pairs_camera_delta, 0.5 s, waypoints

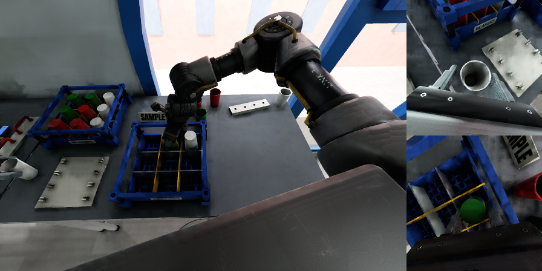R -134 12 628, -33 48 81, 22 -79 57, 48. L -696 115 567, 46 4 89, 73 55 -40, 76. Base. Head -17 54. Camera 1450, 0 -58 -81

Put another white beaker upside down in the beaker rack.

R: position x=+0 y=+3 z=+2 rotation rx=+0.1 ry=-0.1 rz=+0.1 grip=-10 | L: position x=+5 y=+1 z=+8 rotation rx=+0.4 ry=+0.1 rz=+0.0 grip=-29 | base forward=+0 left=+0 turn_left=+0.0
